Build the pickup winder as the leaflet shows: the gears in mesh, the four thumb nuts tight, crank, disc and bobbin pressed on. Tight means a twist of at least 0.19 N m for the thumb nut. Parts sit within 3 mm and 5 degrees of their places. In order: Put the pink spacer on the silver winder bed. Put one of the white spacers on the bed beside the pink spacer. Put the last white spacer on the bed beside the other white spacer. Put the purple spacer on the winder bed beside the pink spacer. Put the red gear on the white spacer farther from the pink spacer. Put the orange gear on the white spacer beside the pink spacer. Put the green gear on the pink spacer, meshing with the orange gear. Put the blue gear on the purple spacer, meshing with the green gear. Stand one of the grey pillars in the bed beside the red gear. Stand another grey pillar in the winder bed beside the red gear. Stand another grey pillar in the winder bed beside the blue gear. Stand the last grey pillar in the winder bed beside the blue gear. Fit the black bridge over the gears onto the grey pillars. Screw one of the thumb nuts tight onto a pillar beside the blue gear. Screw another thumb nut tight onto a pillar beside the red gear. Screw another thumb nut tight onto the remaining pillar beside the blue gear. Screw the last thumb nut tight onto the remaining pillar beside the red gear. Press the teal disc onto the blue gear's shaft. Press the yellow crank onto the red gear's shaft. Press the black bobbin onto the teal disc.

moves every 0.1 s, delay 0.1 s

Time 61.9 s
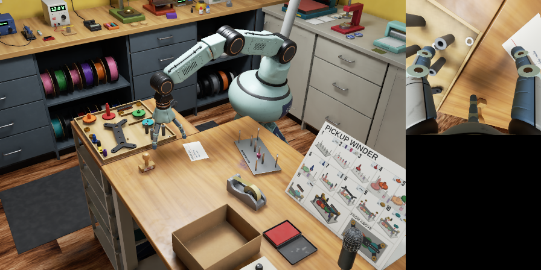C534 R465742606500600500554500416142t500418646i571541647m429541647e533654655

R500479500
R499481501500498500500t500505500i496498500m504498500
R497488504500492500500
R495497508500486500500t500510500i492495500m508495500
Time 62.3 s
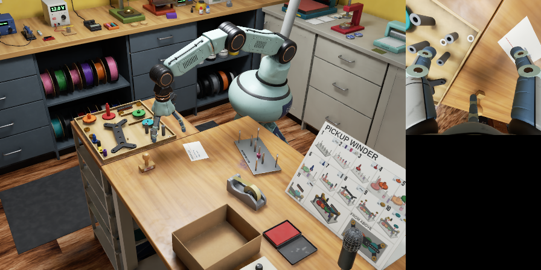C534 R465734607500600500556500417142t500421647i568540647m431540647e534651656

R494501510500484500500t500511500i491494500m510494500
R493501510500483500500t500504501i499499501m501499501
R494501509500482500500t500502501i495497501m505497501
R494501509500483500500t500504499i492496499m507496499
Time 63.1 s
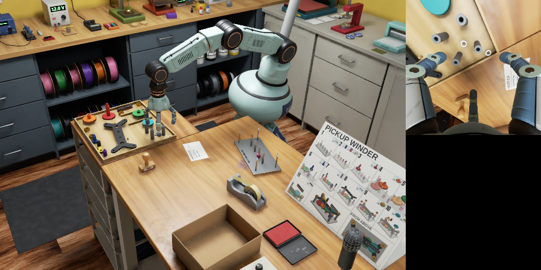C534 R459735615500600500591500458103t500440647i551529647m449530647e530650660

R494502509500483500500t500506500i490494500m510494500
R493501510500483500500t500507500i490494499m510494499
R492501510500483500500t500507500i490494495m510494495
R493501510500482500500t500508500i490494491m510494491
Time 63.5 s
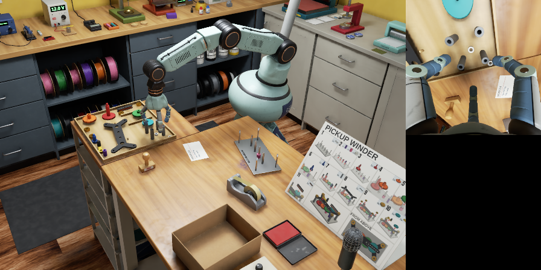C534 R456736620500600500599500483077t500448647i538522645m462522645e528651662

R494501510500483500500t500509499i489494487m511493487
R494500509500484501500t500512493i490495490m510494490
R496500505500490501500t500512490i491495495m510495495
Rt500512488i491495498m509495498
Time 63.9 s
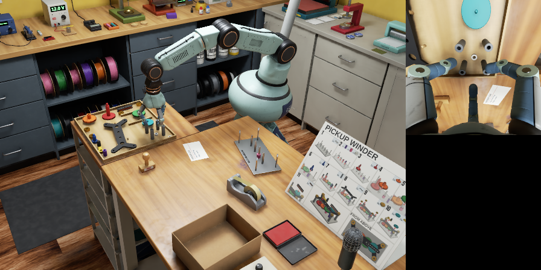C534 R454736623500600500600500504051t500460643i526515633m474515633e527651664

Rt500511492i495497499m505497499
R501501500t500508496i496497500m504498500
R501505501t500506499m502499500
R500509501t500506499i498499500
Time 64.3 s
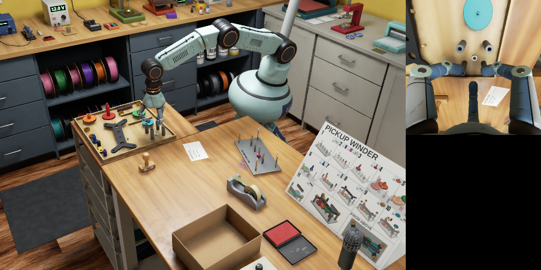C534 R454736623500600500600500505032t500473633i520511633m480511633e527650664

R501512500t500503499i499500499
R501511499t500503499i497498498m503498498
R500506499t500502500i499500500m501500500
R500502500t500501500i498499499m502499499
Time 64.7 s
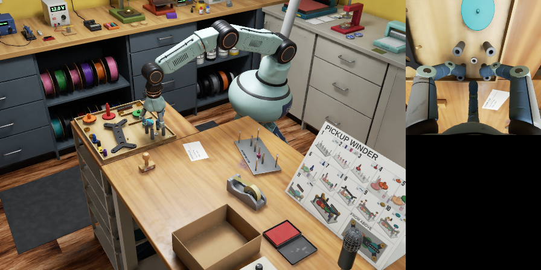C534 R454741623500600500600500505026t500477632i517510632m482510632e527652663

Rt500499501i501500501m499500501
Rt500501501i501500501m499500501
Rt500501500
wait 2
R499503502
R498507504
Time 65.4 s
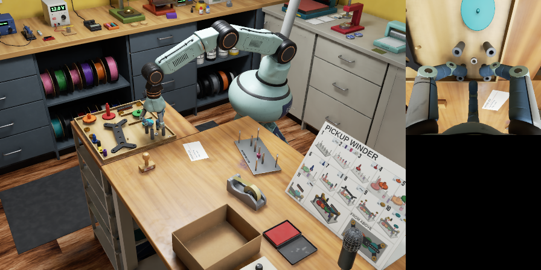C534 R454741623500600500600500505025t500479632i518510633m482510633e527652663

R498510503
R499510501
R500510500
R500511500
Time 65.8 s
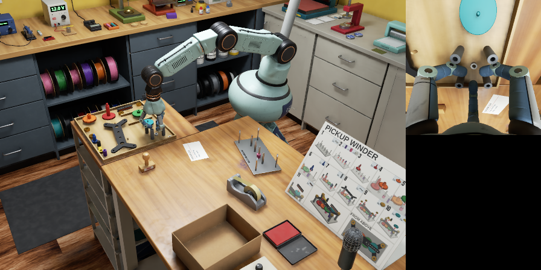C534 R454746624500600500600500505025t500479632i518510633m482510633e526654663

R500511500
R500511500
R500511500
R500510500
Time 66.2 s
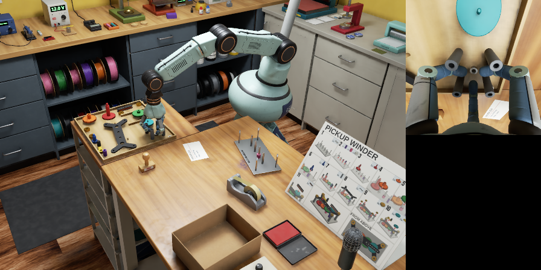C534 R454750624500600500600500505025t500479632i518510633m482510633e525657663

R500506500
hold
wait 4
R500501500
R500502500
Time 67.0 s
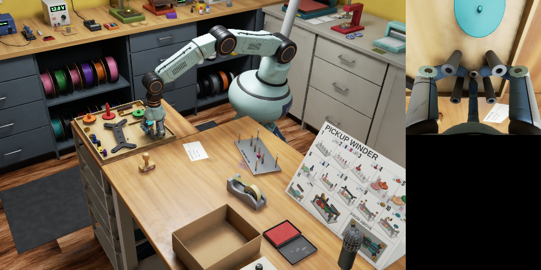C534 R454752624500600500600500505025t500479632i518510633m482510633e525658663

R500502500
R501502499
R501503499
hold
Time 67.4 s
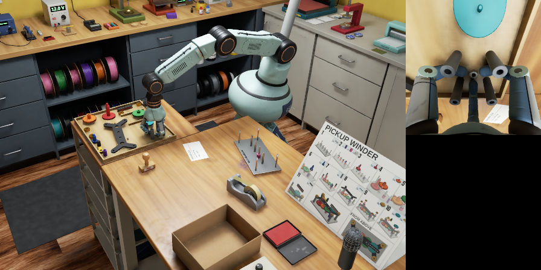C534 R454753624500600500600500505025t500479632i518510633m482510633e525658663

hold
hold
Rt500505500i496498500m505498500
hold
Ri495498500m505497500
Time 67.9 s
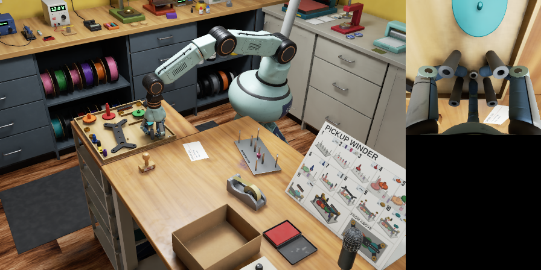C534 R454753624500600500600500505024t500480632i517510633m483510633e525658663

Rt500504500i495497500m505497500
Rt500504500i496497500m504497500
Rt500504500i496497500m505497500
Rt500500499i498499498m502499498
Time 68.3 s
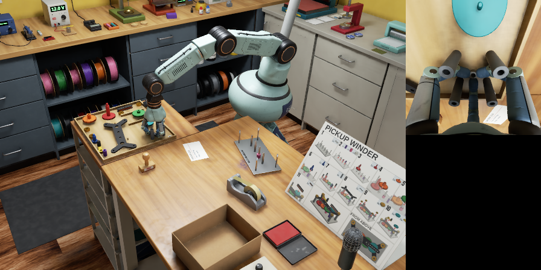C534 R454753624500600500600500505011t500486633i512507633m489507633e525658663

Rt500501498i495498496m504497496
Rt500502498i495497496m504497496
Ri496498497m504498497
hold
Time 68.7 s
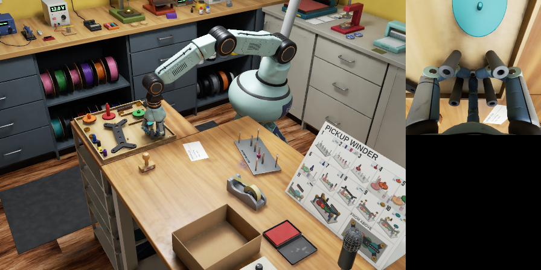C534 R454753624500600500600500505010t500485632i511507632m490506632e525658663

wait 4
R500499500
R500497500
R500495500
R500494500
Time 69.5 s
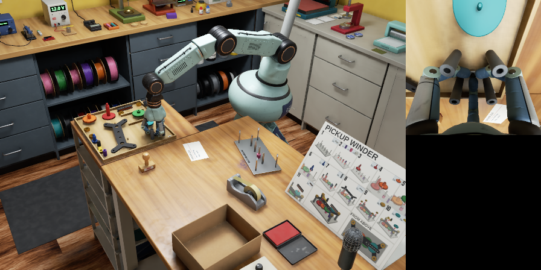C534 R454752624500600500600500505010t500485632i511507632m490506632e525658663

R500493500
R500492500
Rt500503498i497497498m503498499
hold
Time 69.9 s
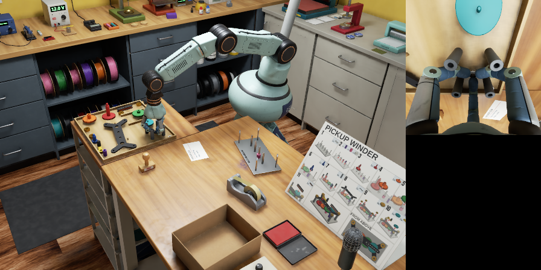C534 R454749624500600500600500505010t500485632i511506632m490506632e526656663

R500500500
hold
hold
R500497500
R500494500
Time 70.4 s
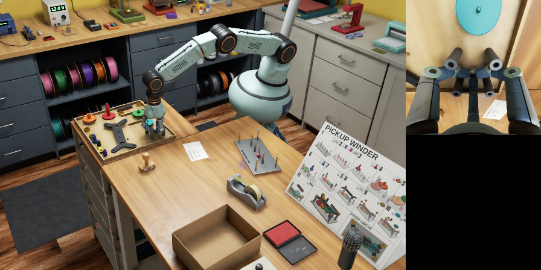C534 R454749624500600500600500505010t500485632i511506632m490506633e526656663

R500490500
R501487500
R501485500
R501484500
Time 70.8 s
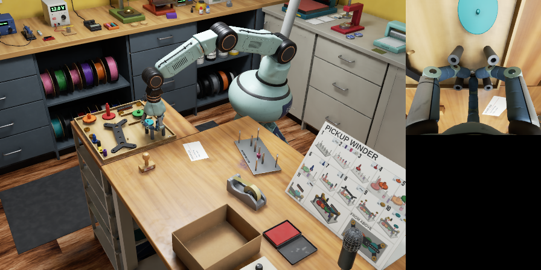C534 R454745624500600500600500505010t500485632i511506632m490506633e526654663

R500484501
R501484500
R508480497
R518478494
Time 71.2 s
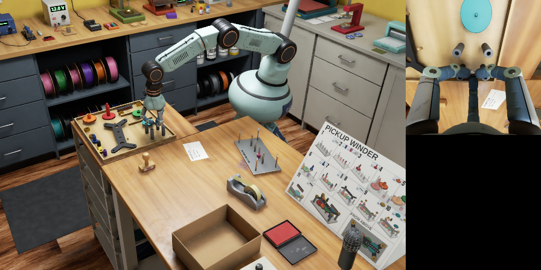C534 R454738624500600500600501505010t500485632i511506632m490506633e528650664

R528485491500499499500
R536494488500498499500
R539500487500497500500
R539501487501497500500
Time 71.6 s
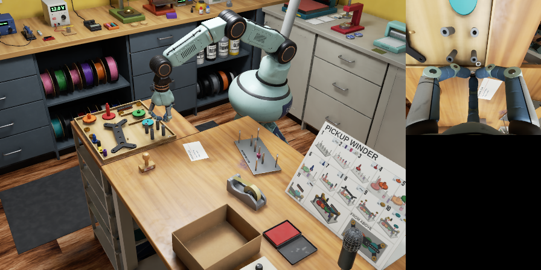C534 R466732621500600500600500507010t500485632i511506632m490506633e536639662

R540500488
R540499489500498499500
R541499488500497499500
R540499488500497500500t500503497i498497498m502498498
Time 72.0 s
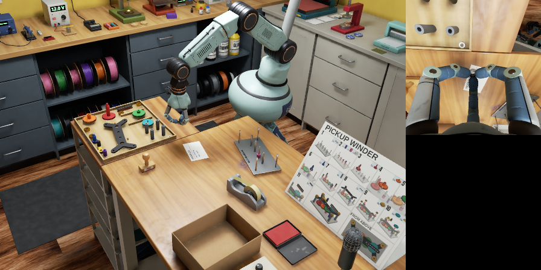C534 R483732616500600500599500510010t500485632i511506632m490506633e547630659

R540499487500497500500
R540499487
R540500488500498499500
R539500488500497499500t500502499i498499499m500498499
